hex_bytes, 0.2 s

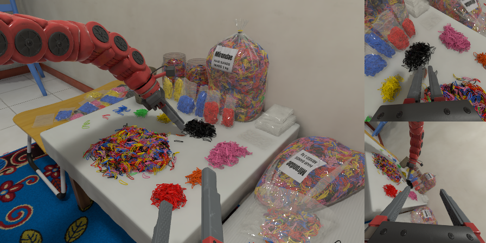R 3 260 245, 7 -7 100, 64 -76 -9, 80. L -9 396 662, 59 81 5, 9 0 -100, 14. Camera 440, 0 51 86, 100 1 0

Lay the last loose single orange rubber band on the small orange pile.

8008008008008008000007F37FE816800800800CE5
